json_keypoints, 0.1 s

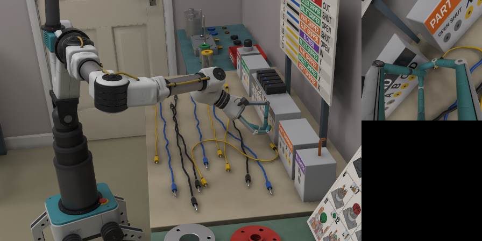R 610 -607 46, 72 -36 -59, -62 3 -78, 0, tips 0 6 161, 4 -7 167, -4 0 170. Base. Camera -250 -1905 877, 33 83 -45, 91 -40 -6
{"arm": {"points": [523.3, -564.1, 116.6, 616.5, -607.0, 53.6, 604.0, -606.5, 38.0], "thumb": [0.0, 6.4, 160.8], "index": [4.5, -6.6, 166.8], "middle": [-4.5, 0.3, 169.6]}, "base": [0.0, 0.0, 0.000]}

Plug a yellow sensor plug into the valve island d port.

{"arm": {"points": [496.5, -567.8, 127.1, 587.5, -607.8, 59.2, 574.7, -606.1, 43.9], "thumb": [0.0, -5.4, 167.3], "index": [5.3, 2.5, 167.8], "middle": [-4.7, 2.4, 167.5]}, "base": [0.0, 0.1, 0.000]}
